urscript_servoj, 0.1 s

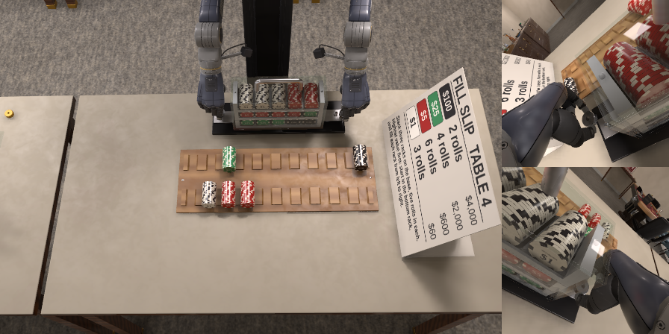R joints 21 -46 -21 124 -11 -44 -6, 276 -144 50, 0 0 -100, 100 1 0, 14, tips 15 26 124, 15 65 125, 7 45 63, -10 43 56, -22 42 51. L joints -23 -42 17 126 4 -49 13, 289 225 60, 0 0 -100, -100 -1 0, 13, tips 15 -27 124, 16 -66 125, 6 -45 63, -11 -43 56, -22 -41 51. Torso joints 701. Base. Camera 1061 -5 1303, -43 -3 -90, -1 100 -3
servoj([0.3675, -0.8010, -0.3591, 2.1704, -0.1923, -0.7625, -0.1067]) # right
rq_move(219) # right
set_thumb([0.015, 0.026, 0.124]) # right
set_index([0.015, 0.065, 0.125]) # right
set_middle([0.007, 0.045, 0.063]) # right
set_ring([-0.010, 0.043, 0.056]) # right
set_little([-0.022, 0.042, 0.051]) # right
servoj([-0.4039, -0.7367, 0.3037, 2.1991, 0.0658, -0.8528, 0.2234]) # left
rq_move(219) # left
set_thumb([0.015, -0.027, 0.124]) # left
set_index([0.016, -0.066, 0.125]) # left
set_middle([0.006, -0.045, 0.063]) # left
set_ring([-0.011, -0.043, 0.056]) # left
set_little([-0.022, -0.041, 0.051]) # left
set_torso([0.701])
set_base([0.000, 0.000, 0.0000])

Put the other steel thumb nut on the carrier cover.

servoj([0.3672, -0.8028, -0.3588, 2.1692, -0.1930, -0.7593, -0.1063]) # right
rq_move(254) # right
set_thumb([0.016, 0.040, 0.120]) # right
set_index([0.017, 0.052, 0.121]) # right
set_ring([-0.011, 0.042, 0.056]) # right
set_little([-0.021, 0.041, 0.051]) # right
servoj([-0.4086, -0.7380, 0.3092, 2.1985, 0.0730, -0.8511, 0.2189]) # left
rq_move(255) # left
set_thumb([0.016, -0.040, 0.120]) # left
set_index([0.017, -0.053, 0.122]) # left
set_little([-0.021, -0.041, 0.051]) # left
